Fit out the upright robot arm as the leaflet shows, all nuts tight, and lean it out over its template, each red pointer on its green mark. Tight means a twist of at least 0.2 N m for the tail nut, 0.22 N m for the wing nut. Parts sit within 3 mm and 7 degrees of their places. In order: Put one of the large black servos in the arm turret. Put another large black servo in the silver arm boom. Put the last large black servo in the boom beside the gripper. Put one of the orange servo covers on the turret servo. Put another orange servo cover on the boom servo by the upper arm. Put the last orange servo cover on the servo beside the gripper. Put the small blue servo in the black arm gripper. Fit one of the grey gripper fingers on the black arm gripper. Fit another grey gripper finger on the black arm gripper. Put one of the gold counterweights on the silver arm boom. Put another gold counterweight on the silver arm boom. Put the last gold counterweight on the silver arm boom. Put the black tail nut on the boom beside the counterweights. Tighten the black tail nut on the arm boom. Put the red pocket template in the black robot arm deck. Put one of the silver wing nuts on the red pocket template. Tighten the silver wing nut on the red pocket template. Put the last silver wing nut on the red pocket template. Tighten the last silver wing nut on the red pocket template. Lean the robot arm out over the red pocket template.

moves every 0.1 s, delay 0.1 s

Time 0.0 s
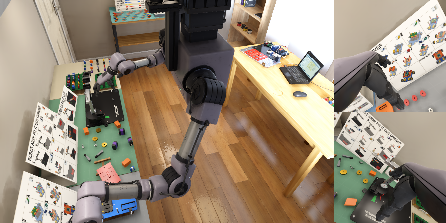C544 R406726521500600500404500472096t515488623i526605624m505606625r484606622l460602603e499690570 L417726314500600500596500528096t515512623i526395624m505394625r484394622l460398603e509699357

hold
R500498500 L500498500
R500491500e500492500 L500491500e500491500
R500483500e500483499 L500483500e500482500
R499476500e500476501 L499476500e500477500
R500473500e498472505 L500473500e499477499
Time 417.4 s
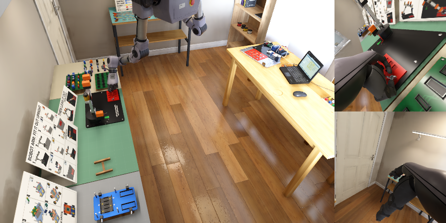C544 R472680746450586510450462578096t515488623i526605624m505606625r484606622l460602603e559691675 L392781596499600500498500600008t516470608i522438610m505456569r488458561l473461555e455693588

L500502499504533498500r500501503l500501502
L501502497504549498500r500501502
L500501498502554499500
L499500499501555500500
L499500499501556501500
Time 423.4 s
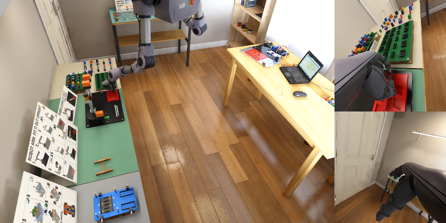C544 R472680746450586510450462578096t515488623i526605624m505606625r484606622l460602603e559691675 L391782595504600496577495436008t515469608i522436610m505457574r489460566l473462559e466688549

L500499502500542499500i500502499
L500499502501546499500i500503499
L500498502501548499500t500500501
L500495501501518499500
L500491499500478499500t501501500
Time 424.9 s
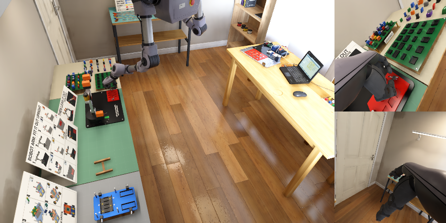C544 R472680746450586510450462578096t515488623i526605624m505606625r484606622l460602603e559691675 L392777595506600500599494490008t516470608i522438609m505457574r489460566l473462559e474689555

L502500501499441501500
L501499502499441500500
L500499501499441500500
L500499502499440500500
L501500503499439500500
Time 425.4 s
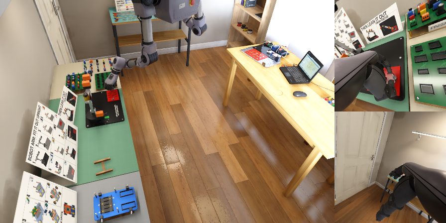C544 R472680746450586510450462578096t515488623i526605624m505606625r484606622l460602603e559691675 L392777595503600506560493580008t516470608i522438609m505457574r489460566l473462559e469693574

L501500502498440499500
L500500501498448499500
L499501501499465499500
L500504501499482499500
L501507501499493499500
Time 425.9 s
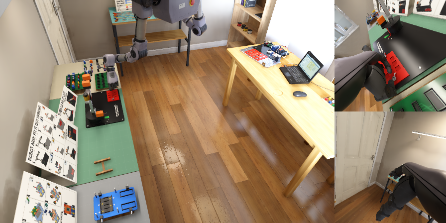C544 R472680746450586510450462578096t515488623i526605624m505606625r484606622l460602603e559691675 L392778596497600506471494596008t516470608i522438609m505457574r489460566l473462559e452693586

L500508500500507499500
L499507498500532500500
L501505497500552500500
L501503498500560500500
L499501498500562501500t499499500
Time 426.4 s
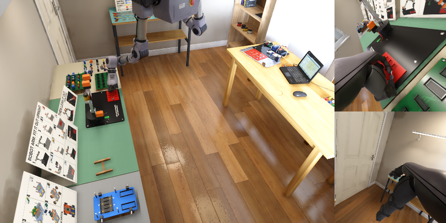C544 R472680746450586510450462578096t515488623i526605624m505606625r484606622l460602603e559691675 L392781596501600506505494600008t516470608i522438609m505457574r489460566l473462559e456693585

L499501498500561501500
L499500498500561501500i500500501
L499499498501560501500
L499499499501560501500
L499499500501553501500t499499500
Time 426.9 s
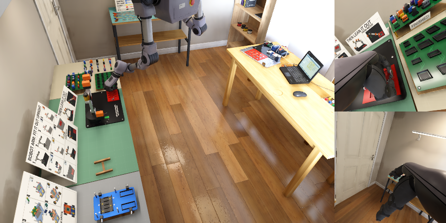C544 R472680746450586510450462578096t515488623i526605624m505606625r484606622l460602603e559691675 L392782595506600502592494539008t516470608i522437610m505457574r489460566l473462559e472692566

L499499500501548501500
L498499500501545500500
L498499501501540500500i500502499
L499499500501538500500
L499500500501537500500
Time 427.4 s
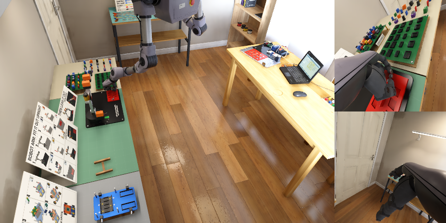C544 R472680746450586510450462578096t515488623i526605624m505606625r484606622l460602603e559691675 L391782595505600497589494455008t515470608i522437610m505457574r489460566l473462559e470689552

L499500501500539500500
L500499502500540500500i500502499
L500499503501544499500
L500499502501549498500
L500497502501541499500
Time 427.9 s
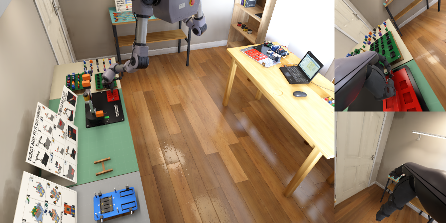C544 R472680746450586510450462578096t515488623i526605624m505606625r484606622l460602603e559691675 L390782596501600494537494407007t515469608i522437610m505457574r489460566l473462559e456686546

L500493501501504499500
L501490499500468499500
L502491498500456499500
L501493499501457500500i500499500
L500494500500459501500
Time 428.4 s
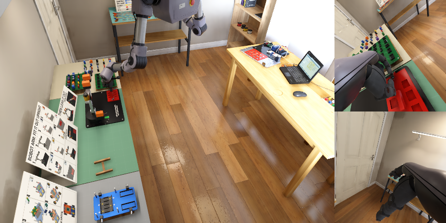C544 R472680746450586510450462578096t515488623i526605624m505606625r484606622l460602603e559691675 L391779596503600495542494409007t515469608i522439609m505457574r489460566l473462559e457685543

L501496500500459501500t501500500
L501499500500459501500
L502501499500457500500
L502501500500456501500
L501500501499454501500
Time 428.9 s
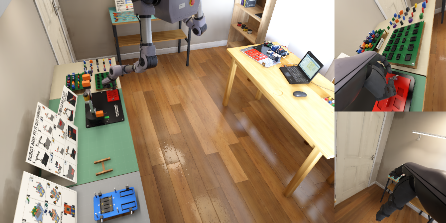C544 R472680746450586510450462578096t515488623i526605624m505606625r484606622l460602603e559691675 L391777595506600498593494463007t516469608i522438609m505457574r489460566l473462559e471688550

L501500501499450501500
L501500500499444501500
L502500500499441500500
L501500501499440500500
L501500502499441500500
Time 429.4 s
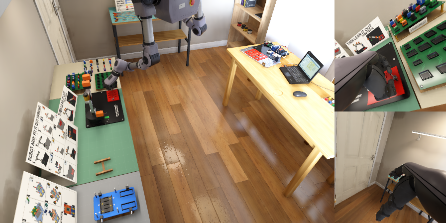C544 R472680746450586510450462578096t515488623i526605624m505606625r484606622l460602603e559691675 L392777595505600504584494554007t516469608i522438609m505457574r489460566l473462559e473692567

L501500502499439500500
L501499503499440500500
L500498502498441499500
L500499501498453498500
L499501501499472499500
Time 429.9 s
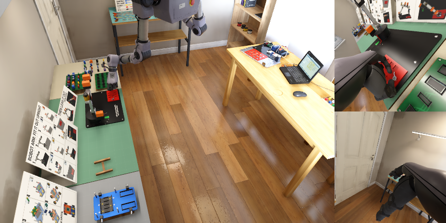C544 R472680746450586510450462578096t515488623i526605624m505606625r484606622l460602603e559691675 L393778596499600506491493599007t516469608i522438609m505457574r489460566l473462559e456693584

L501506500499487499500
L501509500
L499507500
hold
hold
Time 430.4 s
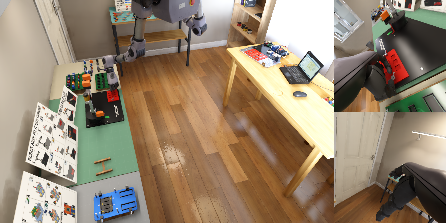C544 R472680746450586510450462578096t515488623i526605624m505606625r484606622l460602603e559691675 L392780596498600505465495594007t516469608i522438609m505457574r489460566l473462559e449692588

L500500500
hold
L500501500500505500500
L500502499501527500500
L501503498501549500500
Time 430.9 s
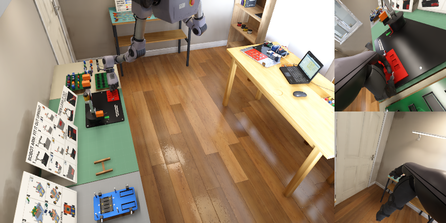C544 R472680746450586510450462578096t515488623i526605624m505606625r484606622l460602603e559691675 L392781596498600505472495596007t516469608i522438609m505457574r489460566l473462559e449692588

L502503498500559500500
L500502498499560501500t499500500
L500501498500560501500
L500501498500561501500t498500500
L499500498501562501500
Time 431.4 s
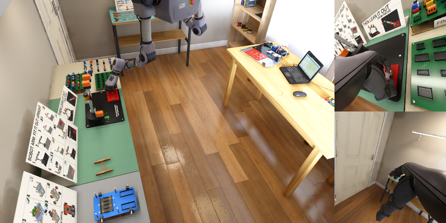C544 R472680747450586510450462578096t515488623i526605624m505606625r484606622l460602603e559691675 L392782596504600503571494570008t516470608i522437609m505457574r489460566l473462559e467694576

L499500499501559500500
L498500499501555500500
L498500500501550501500
L498499500501546501500
L499499500501540501500t499499500
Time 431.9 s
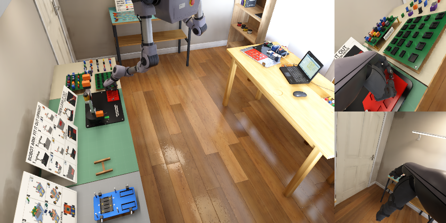C544 R472680746450586510450462578096t515488623i526605624m505606625r484606622l460602603e559691675 L391782595506600498597494478008t515470608i522437609m505457574r489460566l473462559e472690557

L499500501501538500500
L499500501501538500500
L499500501501539499500
L500500501500540499500i500502501
L500499502500542499500
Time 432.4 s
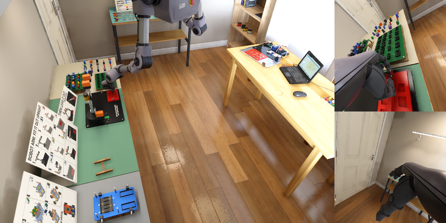C544 R472680746450586510450462578096t515488623i526605624m505606625r484606622l460602603e559691675 L391782595503600495560494420008t515469608i522437610m505457574r489460566l473462559e463687548

L501499502501547499500t500500499i500502500
L501498502501547499500
L500495500501515499500t501500500
L500491499500476499500
L502491497500457499500i500500499
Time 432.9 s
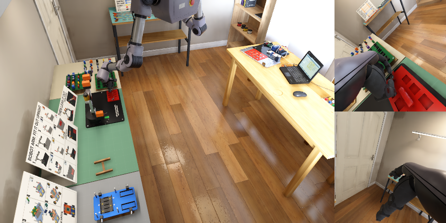C544 R472680746450586510450462578096t515488623i526605624m505606625r484606622l460602603e559691675 L390780596500600494513494401007t515470608i522438610m505457574r489460566l473462559e449685546

L502492500501455500500i500499500
L500494500501458501500i500499500
L501496500500459501500
L501498500500459501500
L501500501500458501500
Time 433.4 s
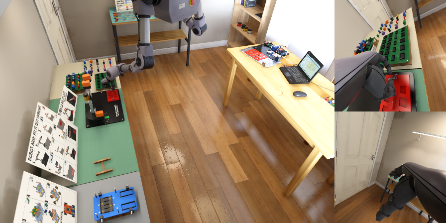C544 R472680746450586510450462578096t515488623i526605624m505606625r484606622l460602603e559691675 L391777595505600497579494439007t515469608i522438610m505457574r489460566l473462559e466686546

L501501500500456501500
L501500500500454501500
L501500500500450501500
L501500501499446500500
L501500502499443500500
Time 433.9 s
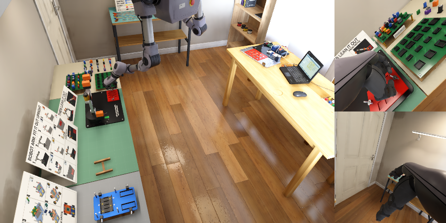C544 R472680746450586510450462578096t515488623i526605624m505606625r484606622l460602603e559691675 L392777595506600502598494519007t515469608i522438610m505457574r489460566l473462559e474690558

L501499502499441501500
L501500502499440500500
L501499502499440500500
L500499503499440500500
L500499503499440499500
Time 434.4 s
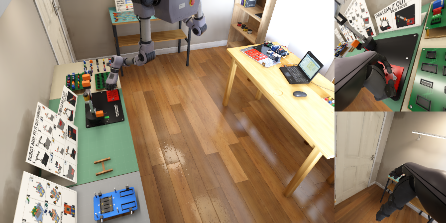C544 R472680746450586510450462578096t515488623i526605624m505606625r484606622l460602603e559691675 L393777596501600507531493595007t515469608i522438610m505457574r489460566l473462559e466694577

L499500502499447499500
L500501501498466499500
L501504500499483499500
L500508501500494499500
L499509499500507499500
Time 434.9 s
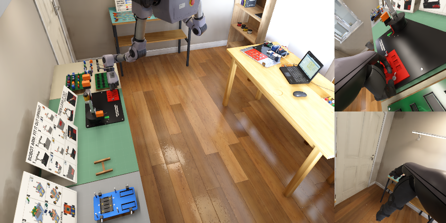C544 R472680746450586510450462578096t515488623i526605624m505606625r484606622l460602603e559691675 L393779597498600505466494594007t515469608i522438610m505457574r489460566l473462559e450692587

L499507499500531500500
L501505498500552500500
L502503498500560500500
L500501498500560501500
L500501498500562501500
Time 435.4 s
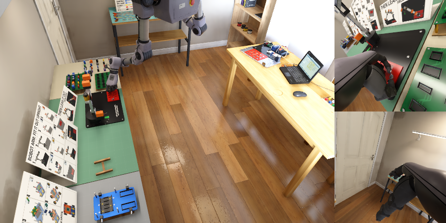C544 R472680747450586510450462578096t515488623i526605624m505606625r484606622l460602603e559691675 L392782596503600505538494592008t516470608i522437610m505457574r489460566l473462559e461694582

L500500498500560501500t499500500
L499500498501560501500
L499500499501560501500
L499499500501554501500
L498499500501549501500
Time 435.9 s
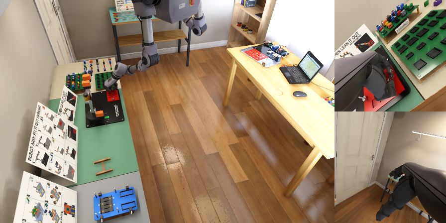C544 R472680746450586510450462578096t515488623i526605624m505606625r484606622l460602603e559691675 L392782595506600500599494509008t516470608i522437610m505457574r489460566l473462559e473691562

L498499501501544501500
L498499501501540500500i500502499
L499499501501537500500
L499499501501538500500t500499500
L500500501500539500500
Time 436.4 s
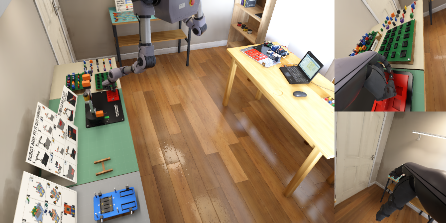C544 R472680746450586510450462578096t515488623i526605624m505606625r484606622l460602603e559691675 L391782595504600497579495439009t515470609i522437610m505457574r489460566l473462559e468688551

L500500502500541499500i500502499
L501499502500544499500
L501499502500547499500
L501498502501542499500
L501495500501506498500
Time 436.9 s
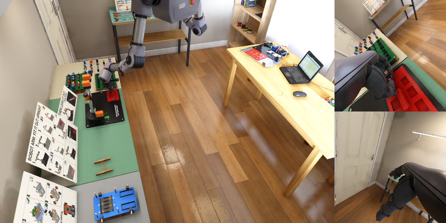C544 R472680746450586510450462578096t515488623i526605624m505606625r484606622l460602603e559691675 L390782596499600494512494401008t515470609i522438609m505457574r489460566l473462559e452685546

L502492498500470499500
L503492498500456499500
L501493500500457500500i500499501
L500494500500458500500
L501497499500458501500
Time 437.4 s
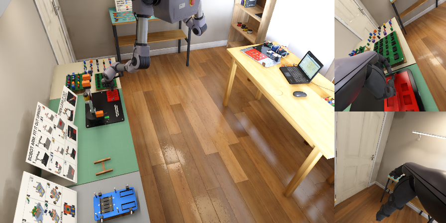C544 R472680746450586510450462578096t515488623i526605624m505606625r484606622l460602603e559691675 L391778596504600496560494420007t515469609i522438609m505457574r489460566l473462559e460685544

L501499499500458501500
L501500500500458501500
L502500500499457501500
L502501500499454501500
L501500501499450501500
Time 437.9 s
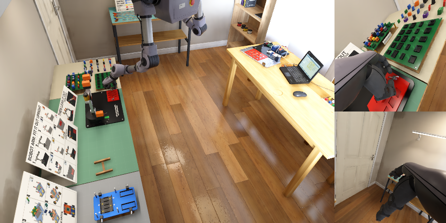C544 R472680746450586510450462578096t515488623i526605624m505606625r484606622l460602603e559691675 L392777595506600500599494485007t515469609i522438610m505457574r489460566l473462559e473689553

L501500501499445501500
L501500501499442500500
L501499501499440500500
L501499501499439500500
L501499502498439500500
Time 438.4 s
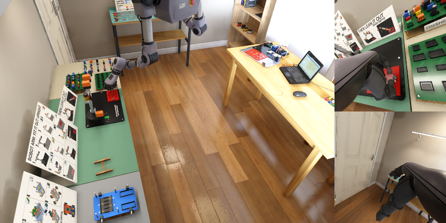C544 R472680746450586510450462578096t515488623i526605624m505606625r484606622l460602603e559691675 L392777596504600506564493576007t515469609i522438610m505457574r489460566l473462559e471693571

L501499502498440500500
L500499503498441499500
L500500502499450499500
L499501501499469499500
L501505499499484499500
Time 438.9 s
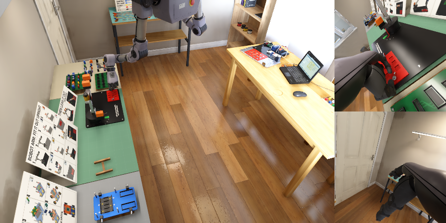C544 R472680746450586510450462578096t515488623i526605624m505606625r484606622l460602603e559691675 L392778597498600506473493596007t515469609i522438610m505457574r489460566l473462559e453693585

L501508500
L501507500
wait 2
L500500500
hold
L500501500500513500500
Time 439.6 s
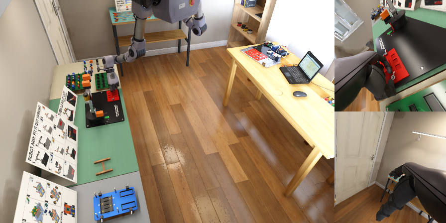C544 R472680746450586510450462578096t515488623i526605624m505606625r484606622l460602603e559691675 L393781597498600505465494594007t515469609i522438610m505457574r489460566l473462559e449692588

L499503499500537500500
L501504498500554500500
L500503498500559501500
L500502497500561501500
L499501498500563501500
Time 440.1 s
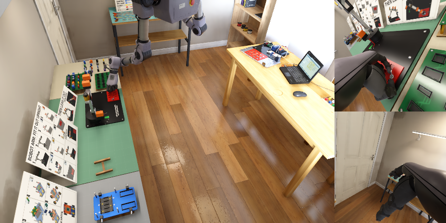C544 R472680746450586510450462578096t515488623i526605624m505606625r484606622l460602603e559691675 L392782596502600506530494595008t516470609i522437610m505457574r489460566l473462559e461694582

L498500498500562501500t499500500
L498500499501562501500
L498499500501559501500i500500499
L499499500501552501500
L499499501501548501500t500500499i500501499
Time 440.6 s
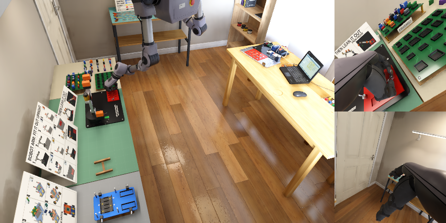C544 R472680746450586510450462578096t515488623i526605624m505606625r484606622l460602603e559691675 L392782595506600500599494515008t515470609i522437610m505457574r489460566l473462559e473691562

L499499501501543501500
L498499501501539500500
L499500501501538500500i500502499
L499500501500537500500
L500500501500538500500t500499501i500502500
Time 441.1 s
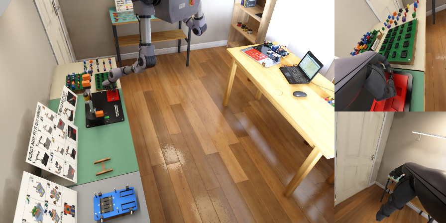C544 R472680746450586510450462578096t515488623i526605624m505606625r484606622l460602603e559691675 L391782596504600497581495441009t515470608i522437609m505457574r489460566l473462559e467688550

L500499501500539499500
L500499501500542499500
L501500502500548499500
L501498502501540499500i500502499
L501494500501503499500
